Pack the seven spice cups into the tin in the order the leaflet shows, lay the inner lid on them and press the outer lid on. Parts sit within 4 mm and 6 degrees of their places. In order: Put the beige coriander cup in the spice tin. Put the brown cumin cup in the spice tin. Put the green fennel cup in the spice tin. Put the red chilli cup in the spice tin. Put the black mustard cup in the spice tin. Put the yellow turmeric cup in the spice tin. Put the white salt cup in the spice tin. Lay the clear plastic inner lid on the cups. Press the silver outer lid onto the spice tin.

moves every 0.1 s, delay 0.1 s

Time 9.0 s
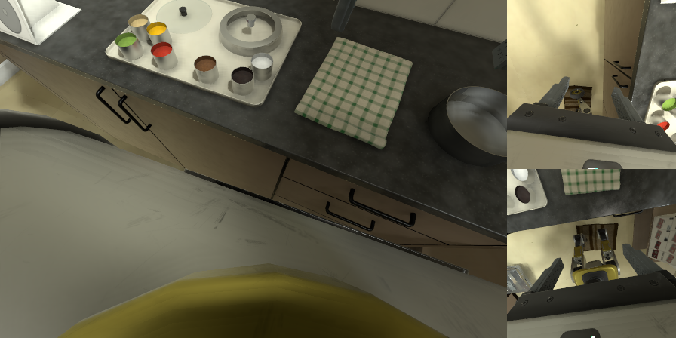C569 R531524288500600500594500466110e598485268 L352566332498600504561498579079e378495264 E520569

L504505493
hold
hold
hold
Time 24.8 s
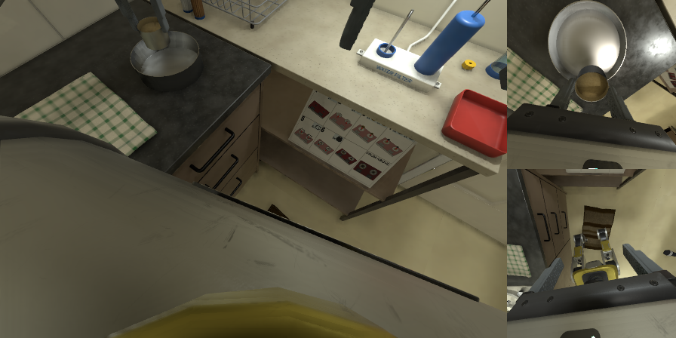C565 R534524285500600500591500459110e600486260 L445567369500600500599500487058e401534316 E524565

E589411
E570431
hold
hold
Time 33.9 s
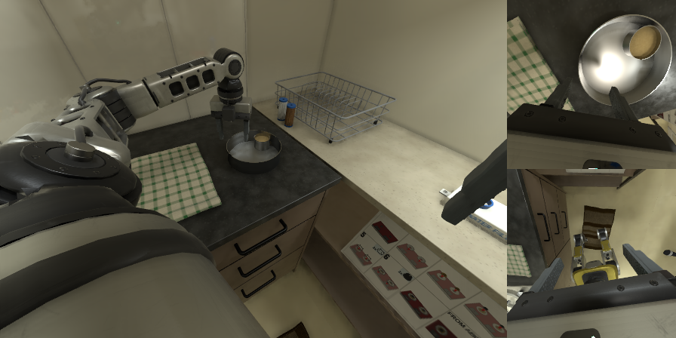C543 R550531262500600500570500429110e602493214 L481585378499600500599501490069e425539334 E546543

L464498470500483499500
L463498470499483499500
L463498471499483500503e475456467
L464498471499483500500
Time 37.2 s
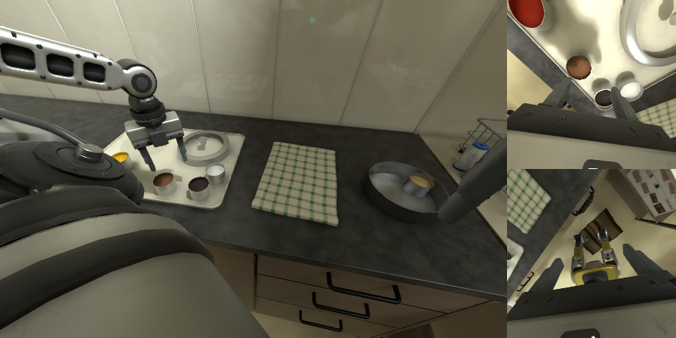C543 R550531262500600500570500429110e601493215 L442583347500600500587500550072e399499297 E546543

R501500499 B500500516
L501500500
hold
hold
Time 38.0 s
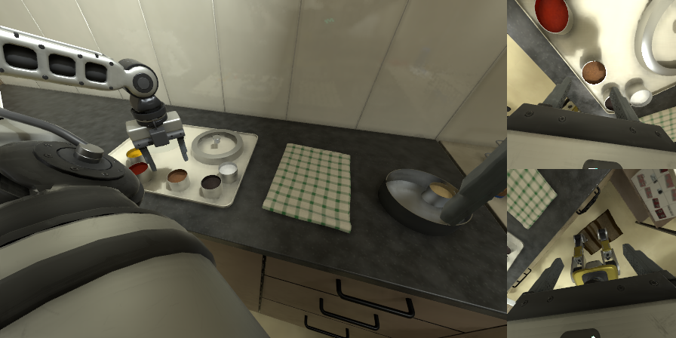C543 R550531262500600500570500429110e602493214 L442583347500600500587500549072e399499298 E546543

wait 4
L500504501
L501508501
L501511502
L501514502
L502517502
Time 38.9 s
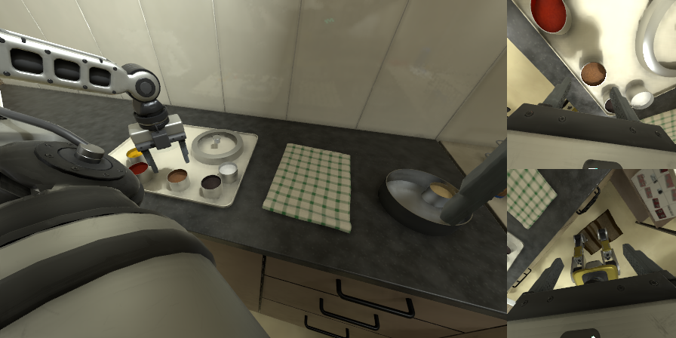C543 R550531262500600500570500429110e602493214 L443587348500600500587500549072e400500300 E546543

L501518502
L501517502
L500515501
L500512500
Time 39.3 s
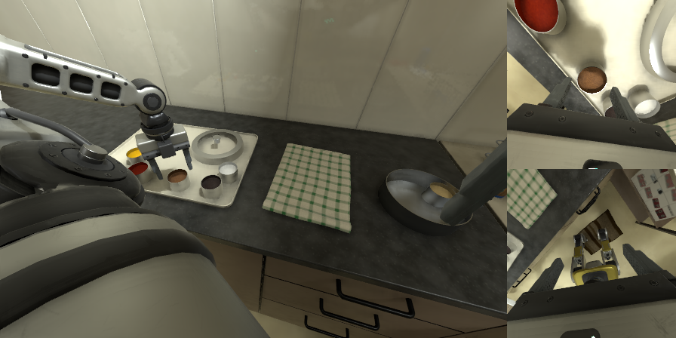C543 R550531262500600500570500429110e602493214 L443594349500600500587500549072e400502303 E546543

L500509500
L500505500
L500502500
hold
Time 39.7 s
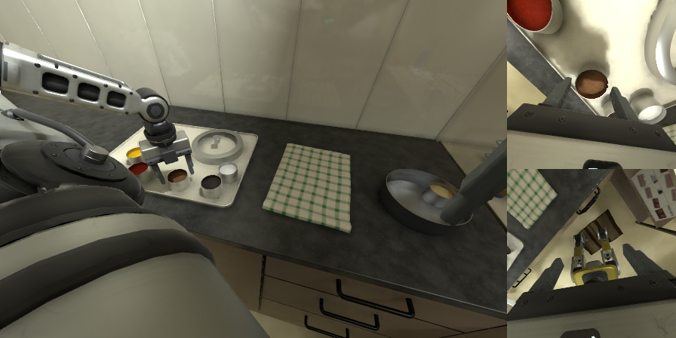C543 R550531262500600500570500429110e602493214 L443598349500600500587500549072e401503305 E546543

hold
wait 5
L500500500500500500497
hold
L500500500500500500497
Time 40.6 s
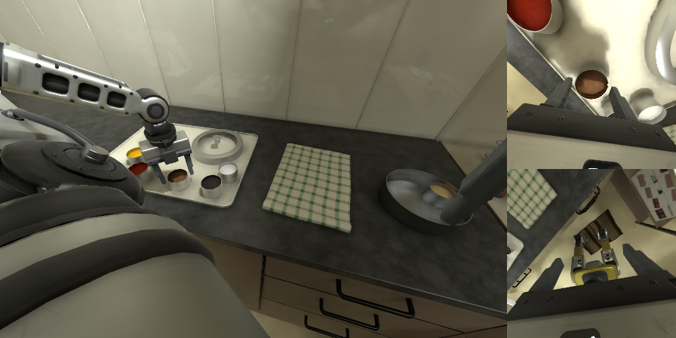C543 R550531262500600500570500429110e602493214 L443598349500600500587500549069e401503305 E546543

hold
L500500500500500500497
hold
L500500500500500500497
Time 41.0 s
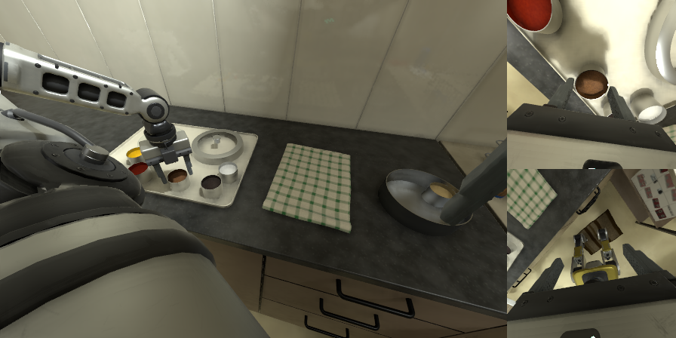C543 R550531262500600500570500429110e602493214 L443598349500600500587500549063e401503305 E546543

hold
L500500500500500500497
hold
L500500500500500500497
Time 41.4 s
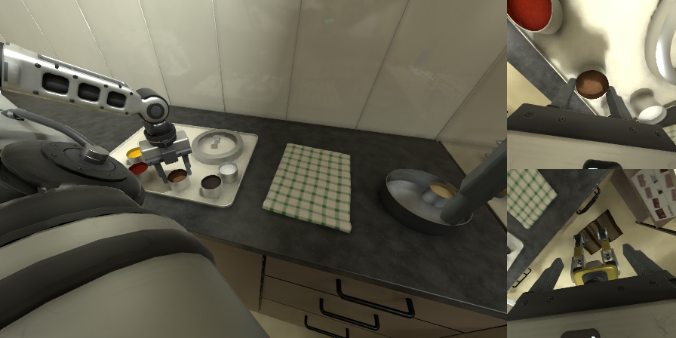C543 R550531262500600500570500429110e602493214 L443598349500600500587500549057e401503305 E546543

hold
L500500500500500500497
L500500500500500500497
L500500500500500500497
L500500500500500500497
L500500500500500500497
L500496500500500500497
L500488500500500500497
L500478500500500500497
L501470500500500500497
L506469502500499500497
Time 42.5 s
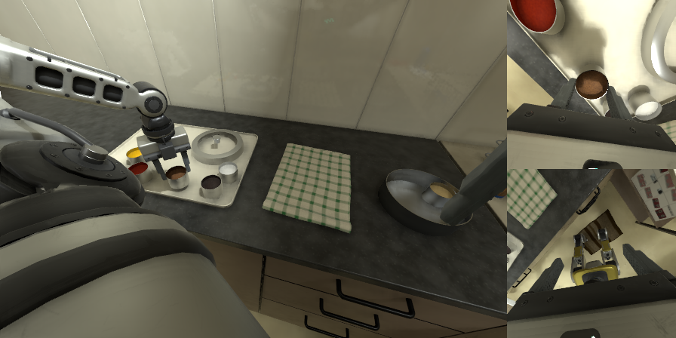C543 R550531262500600500570500429110e602493214 L443593349500600500587500549057e400502303 E546543

L516475506500497500500
L528484510499494500500
L537493513499492500500
L542498514500491500500
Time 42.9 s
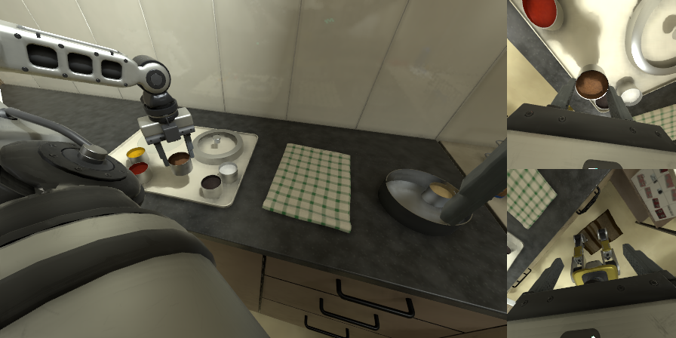C543 R550531262500600500570500429110e602493214 L450582351500600500585500553057e401502305 E546543

L544499515500490500500
L544499515500490500497
L544499515501491500500
L544499515501491500500
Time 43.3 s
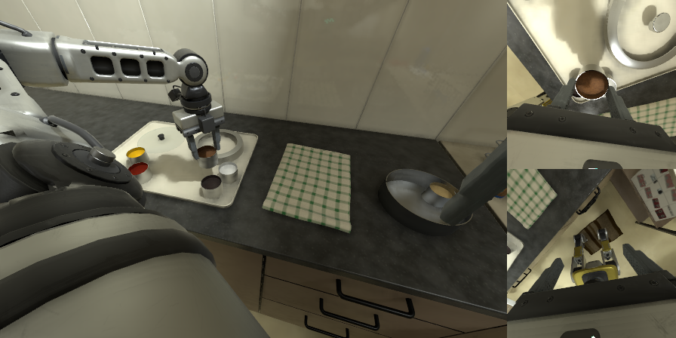C543 R550531262500600500570500429110e602493214 L468581357500600499576501565057e408516320 E546543

L545499515500491500497e538558531
L545499515500491499500e544549526
L545498515501491500500e548537522
L544500514500491500500e547525518
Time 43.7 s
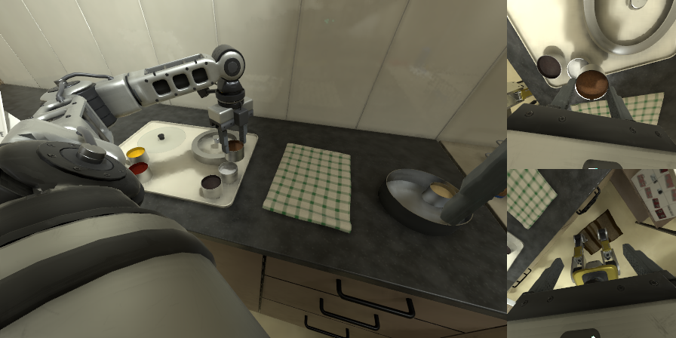C543 R550531262500600500570500429110e602493214 L489581365500600499565500576057e429543336 E546543

L544499514500491500500e546511516
L544499515501491500500e544501514
L544498515501491500500e543495512
L544498515501490499497e543492510
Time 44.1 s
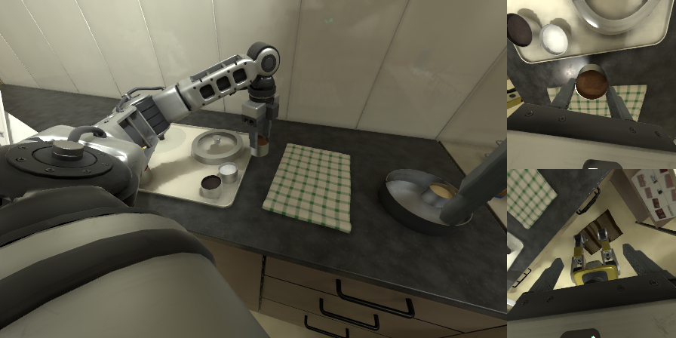C543 R550531262500600500570500429110e602493214 L508581371499600499554501584057e449545342 E546543

L543498515501490499497e543494506
L541499514501491499497e545496503
L539500513500492500497e543495499
L533501511500493500497
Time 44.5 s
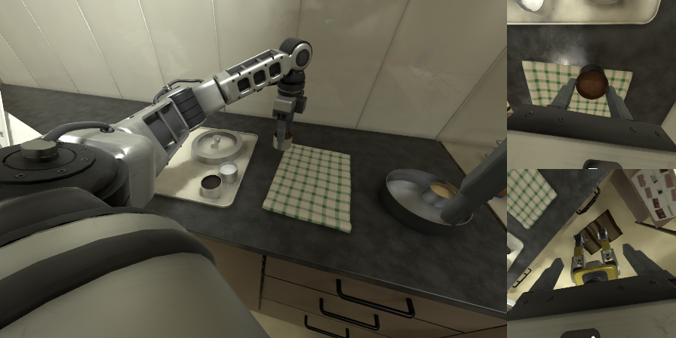C543 R550531262500600500570500429110e602493214 L524580377500600500543501590057e463543344 E546543

L526500509501495499500
L517500506501497499500
L508500503500498500497
hold
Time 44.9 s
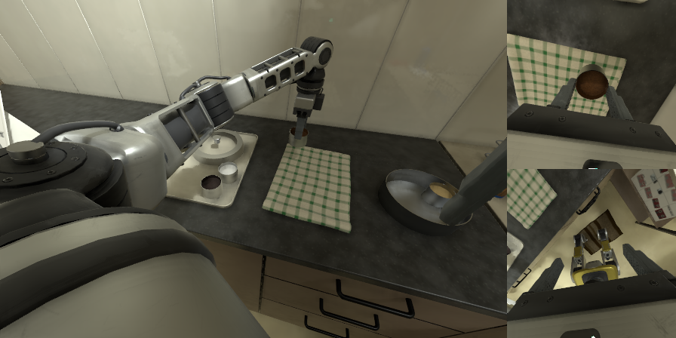C543 R550531262500600500570500429110e602493214 L536580381500600500536500593057e477541343 E546543

hold
hold
B500500497
L500500500500501500497 B500500489
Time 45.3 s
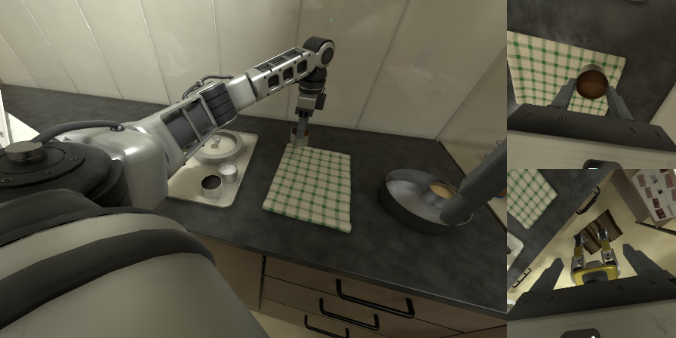C543 R550531262500600500570500429110e602493214 L536580381500600499535501594057e478541343 E546543

L500500500500501500497 B500500477
L501500500500500500497 B500500464
R501500499 L502500499500500500497 B500500452
L502499499501500500497 B500500442
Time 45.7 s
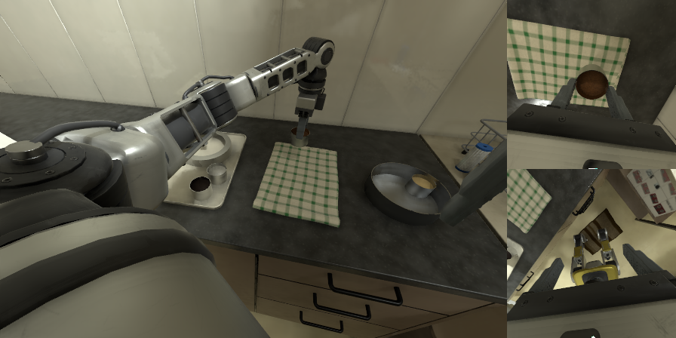C543 R550531262500600500570500429110e602493214 L537580381500600499536501593057e478541343 E546543

L501499499501500500497 B500500435
L500500500500500500497 B500500429
L500500500 B500500425
B500500423
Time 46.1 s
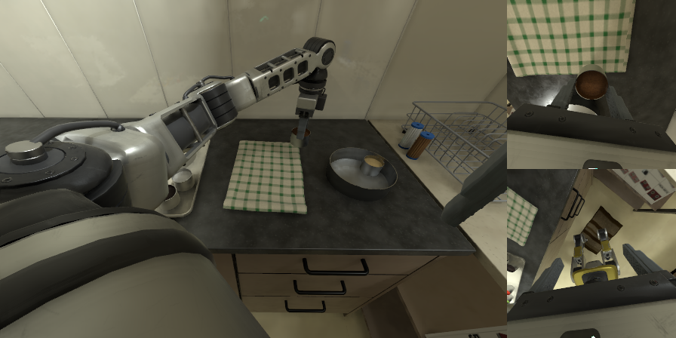C543 R550531262500600500570500429110e602493217 L537580381500600500536501593057e474541342 E546543

B500500424
B500500428
B500500434
B500500442
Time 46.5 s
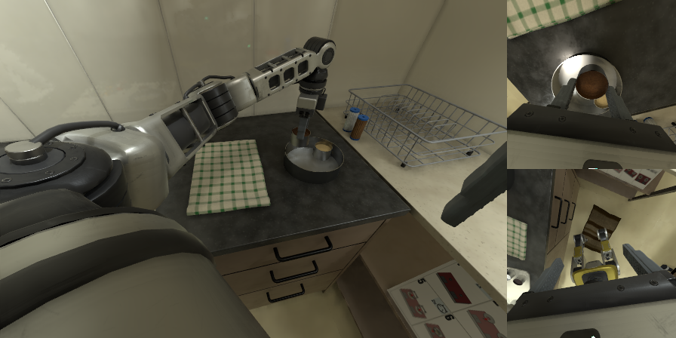C543 R550531262500600500570500429110e602493217 L537580381500600500536501593057e475541342 E546543

B500500451
B500500462
L499500500 B500500474
L498500501 B500500488
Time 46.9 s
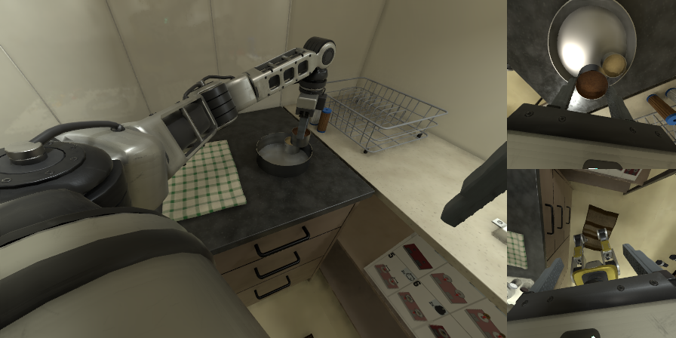C543 R550531262500600500570500429110e602493215 L537580381500600500536500593057e477541343 E546543

R499500501
hold
hold
hold
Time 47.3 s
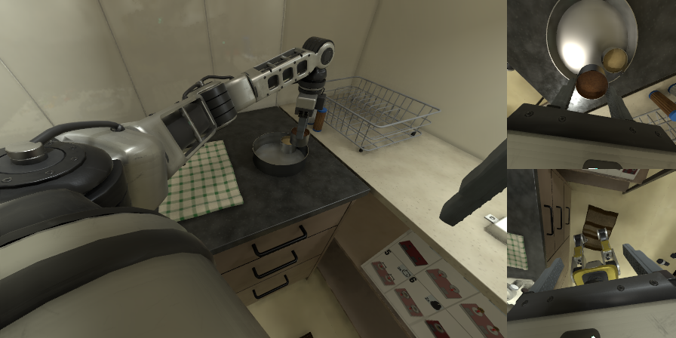C543 R550531262500600500570500429110e602493214 L536580381500600500536500593057e478541343 E546543

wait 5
L500500500
L500501500
L500503500
L501506500
L501507501
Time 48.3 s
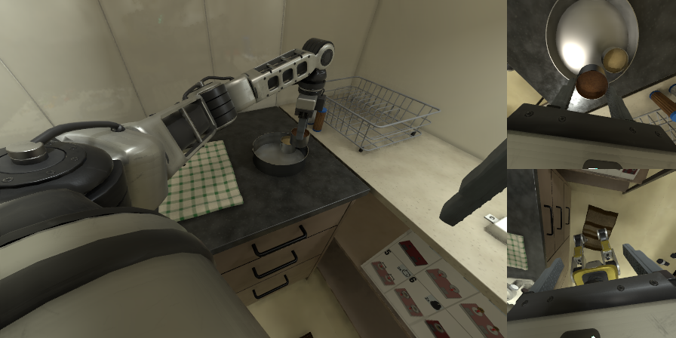C543 R550531262500600500570500429110e602493214 L537581381500600500536500593057e478541343 E546543

L501507501
L500507501500500500497
L500506500
L501504500
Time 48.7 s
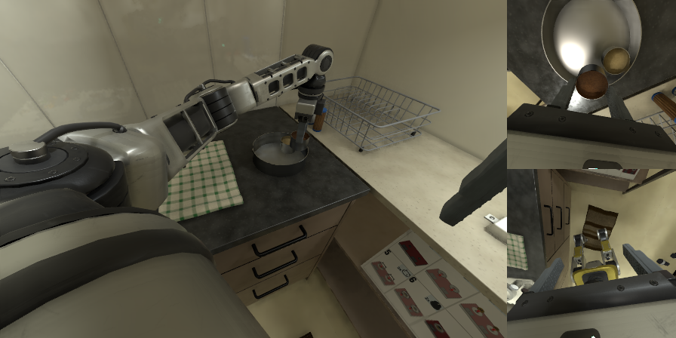C543 R550531262500600500570500429110e602493214 L537584381500600500536501593057e478543342 E546543

hold
L500501500
hold
hold
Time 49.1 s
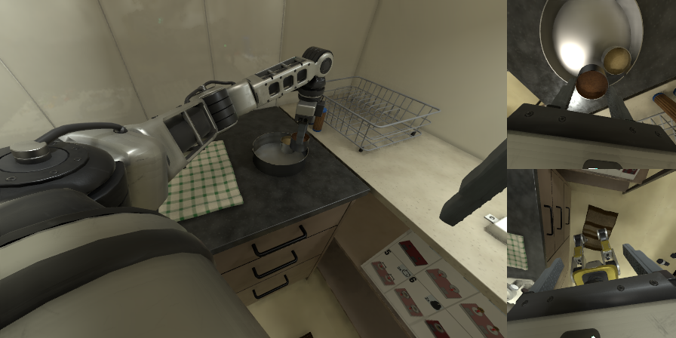C543 R550531262500600500570500429110e602493214 L537585381500600500536500593057e478543342 E546543

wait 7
L500502500501500499500
L499505500
L499508499500501500497
L500510499
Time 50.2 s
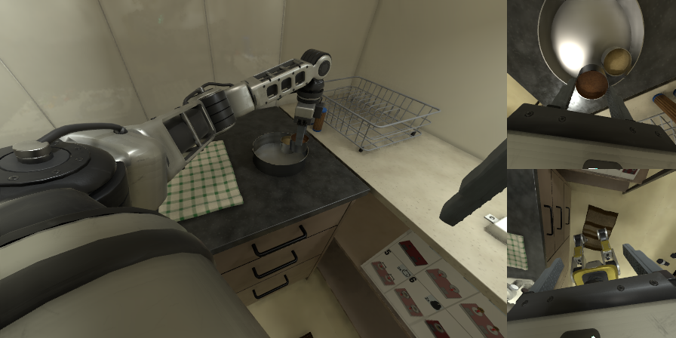C543 R550531262500600500570500429110e602493214 L537586381501600500536499593057e477544342 E546543

L501512500
L500513500
L500514500500500500497
L500514500
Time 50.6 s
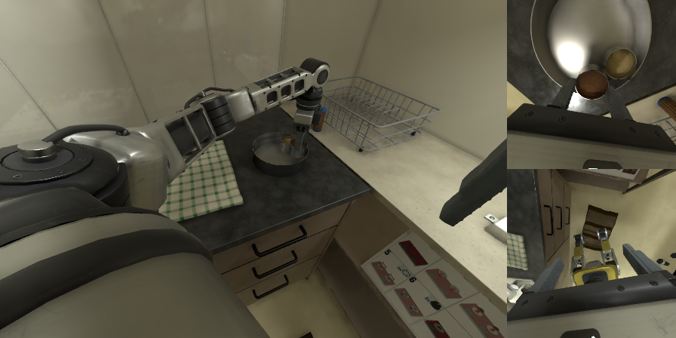C543 R550531262500600500570500429110e602493214 L537593381500600500537500593057e477547342 E546543

L500513500
L500511500
L500508500
L500506500
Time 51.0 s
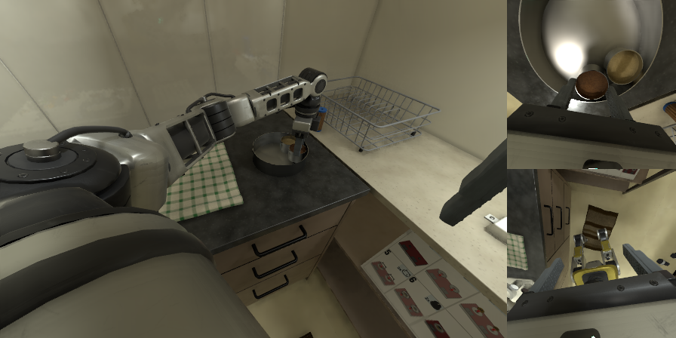C543 R550531262500600500570500429110e602493214 L537597381500600500537500593057e477548341 E546543

hold
L500501500
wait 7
L500501500500500500514
L500501500500500500506
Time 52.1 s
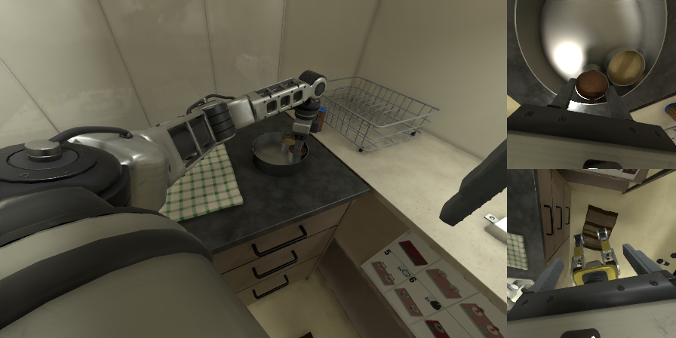C543 R550531262500600500570500429110e602493214 L537598381500600500537500593057e477549341 E546543

hold
hold
hold
hold
L500490500
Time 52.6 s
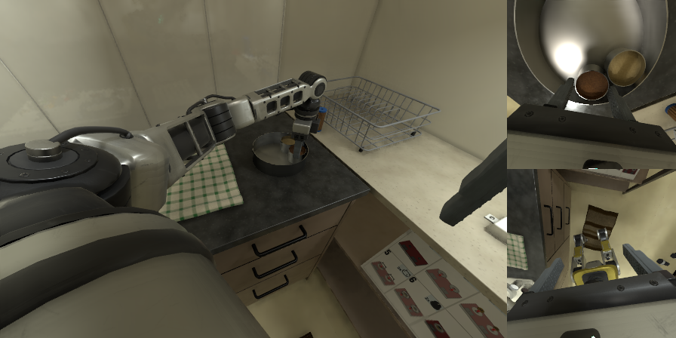C543 R550531262500600500570500429110e602493214 L537598381500600500537500593063e477549341 E546543

L499480500
L496472499
L490472498500500500504
L477480495500499500500e473495505
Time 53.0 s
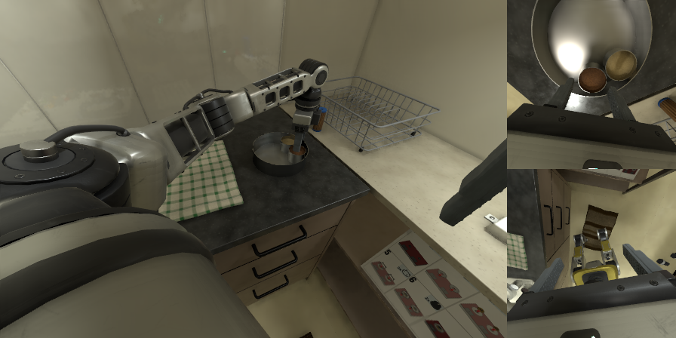C543 R550531262500600500570500429110e602493214 L535588381500600501537499593067e475546342 E546543

L462491491500499500504e457500505
L453498489
L451500489
L450500488499499500500
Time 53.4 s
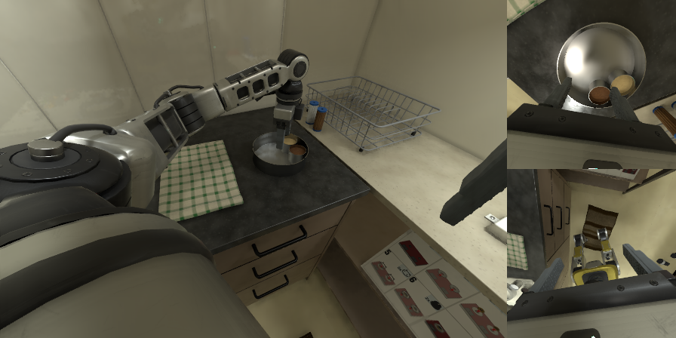C543 R550531262500600500570500429110e602493214 L520585377501600501536499593071e460546343 E546543

L450500487
L450500486499499500500
L450500487
L450500487
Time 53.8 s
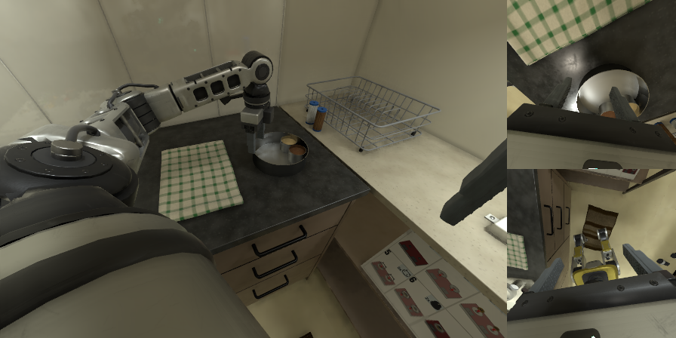C543 R550531262500600500570500429110e602493214 L495585371501600501535499594071e432542338 E546543

L450499487500499500500
L451499486
L451498485499499500500
L451499484
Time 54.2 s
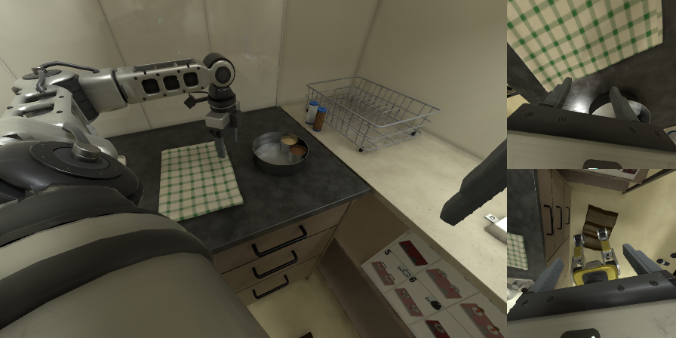C543 R550531262500600500570500429110e602493214 L474585365501600501533499594071e412527326 E546543

L451499484e472457465
L451499484500499501500e477463464
L452499485e480469463
L451500484
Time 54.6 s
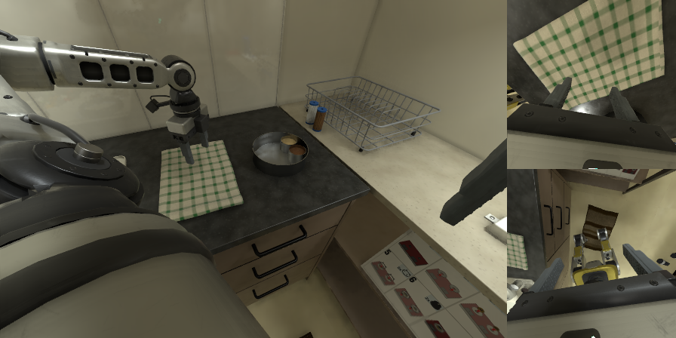C543 R550531262500600500570500429110e602493214 L456585359500600501532499595071e404513315 E546543

L451501484499499500500
L451500483
L451500483500499500500
L451500482
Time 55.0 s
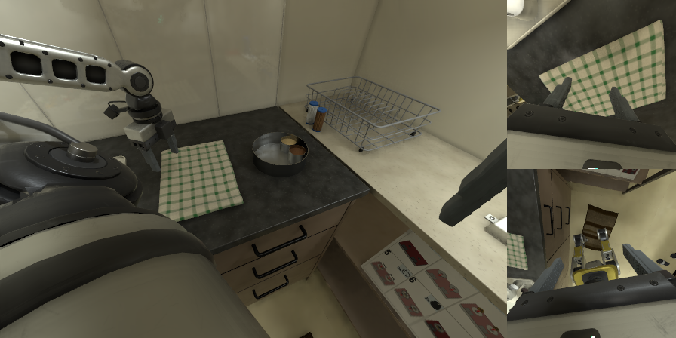C543 R550532262500600500570500429110e602493214 L435585351501600500531499595071e398503298 E546543

L451500482
L452500482
L452500481500499500500e495499468
L452500480e495503469
